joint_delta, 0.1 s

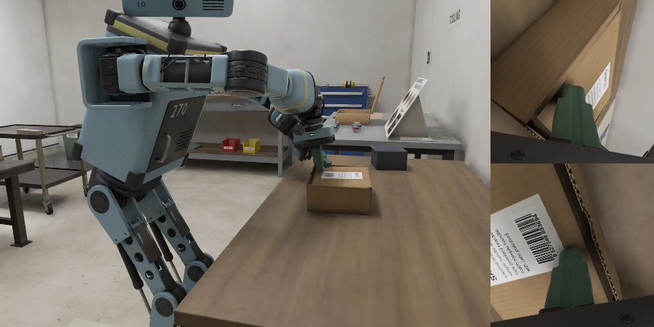R joints 114 4 -105 82 81 -74 -5, 527 33 85, 21 -2 -98, -97 8 -21, 0. L joints 87 48 -91 118 12 -42 -24, 538 105 85, 71 -47 -53, 44 -30 85, 0. Torso joints 436. Base. Camera 686 -1149 378, -31 92 -23, 95 32 -1

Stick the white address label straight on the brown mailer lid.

R499500501498502499497504 L500496495494508502498500 B500500500
